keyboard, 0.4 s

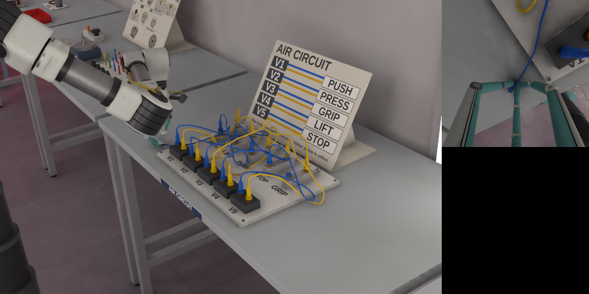R -269 898 1704, -11 99 8, -57 1 -82, 4, tips 0 -10 198, 4 6 197, -4 7 197. Base. Camera 902, -3 48 88, 100 7 0

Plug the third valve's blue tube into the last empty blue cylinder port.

> r21 z29
